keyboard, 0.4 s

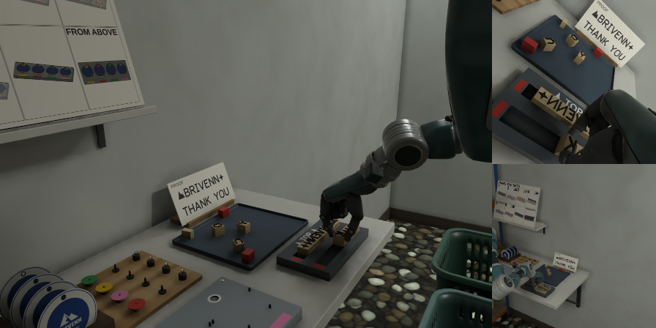R 179 368 728, 0 100 2, -82 -1 58, 8, tips 15 31 124, 15 62 125, 7 45 62, -10 43 56, -22 42 51. Base. Camera 412, -1 29 96, 100 3 0

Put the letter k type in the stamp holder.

> f4 x8
